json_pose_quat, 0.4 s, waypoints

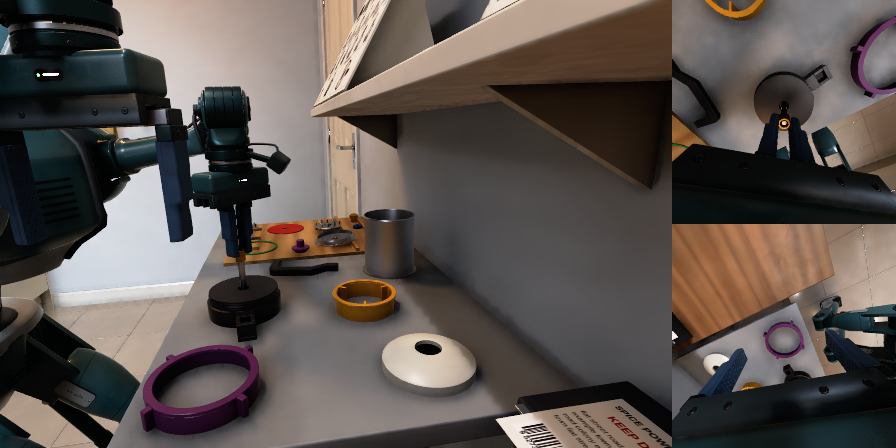R 331 -394 219, 0 0 -100, -98 21 0, 110. L 399 -112 109, 0 0 -100, -70 -71 1, 15. Base. Camera 466 -706 286, 14 96 -25, 99 -16 -4
{"right": {"position": [0.331, -0.394, 0.219], "rotation": [0.000, -0.630, 0.777, 0.001], "gripper": 0.110}, "left": {"position": [0.399, -0.112, 0.109], "rotation": [0.003, 0.925, -0.380, -0.001], "gripper": 0.015}, "base": [0.000, 0.000, 0.000]}

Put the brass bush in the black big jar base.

{"left": {"position": [0.399, -0.112, 0.098], "gripper": 0.000}}
